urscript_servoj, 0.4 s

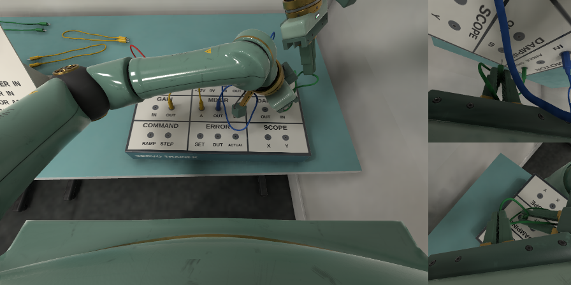R joints 118 21 -121 77 159 -130 42, 517 -224 168, -39 -40 -83, -79 61 8, 2. L joints 77 3 -80 95 70 -72 41, 474 -183 115, 24 -61 -76, 93 36 0, 11. Torso joints 223. Base. Head 0 66. Camera 177 0 503, 40 0 -91, 0 -100 0
servoj([2.0634, 0.3604, -2.1113, 1.3421, 2.7800, -2.2613, 0.7300]) # right
rq_move(251) # right
servoj([1.3471, 0.0494, -1.4012, 1.6545, 1.2255, -1.2504, 0.7131]) # left
rq_move(230) # left
set_torso([0.223])
set_base([0.000, 0.000, 0.0000])
set_head([0.0006, 1.1536])

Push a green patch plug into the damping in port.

servoj([2.0632, 0.3603, -2.1114, 1.3419, 2.7787, -2.2614, 0.7302]) # right
rq_move(254) # right
servoj([1.3366, 0.0485, -1.4068, 1.6571, 1.2026, -1.2500, 0.7305]) # left
rq_move(255) # left
